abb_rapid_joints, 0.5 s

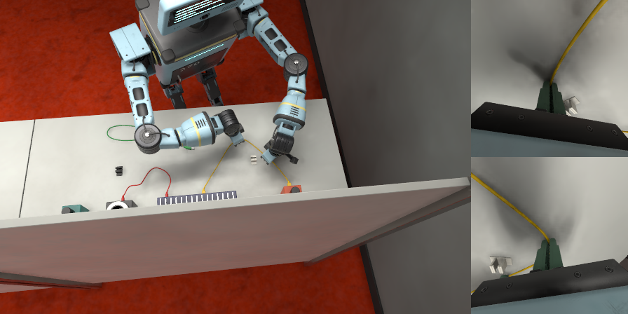R joints 104 21 -92 104 -100 75 -5, 440 -4 14, 1 19 -98, -100 3 0, 4. L joints 113 11 -103 58 -75 83 -120, 580 78 14, -19 -5 -98, 25 -97 0, 3. Torso joints 420. Base. Camera 989 -362 1341, -33 22 -92, 50 87 3
T_ROB_R: MoveAbsJ [104.4,21.3,-92.1,104.2,-100.3,75.5,-4.9], vmax, fine, tool0;
T_ROB_R: g_MoveTo 3.7;
T_ROB_L: MoveAbsJ [112.6,10.9,-102.6,57.7,-75.3,83.1,-120.5], vmax, fine, tool0;
T_ROB_L: g_MoveTo 3.1;
Set_torso [420.2];
Set_base [0.0,0.0,0.0];

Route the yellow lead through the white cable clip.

T_ROB_R: MoveAbsJ [106.3,23.1,-89.9,107.4,-101.1,78.2,12.1], vmax, fine, tool0;
T_ROB_R: g_MoveTo 6.1;
T_ROB_L: MoveAbsJ [115.7,12.9,-103.1,60.7,-72.5,82.8,-110.4], vmax, fine, tool0;
T_ROB_L: g_MoveTo 6.1;
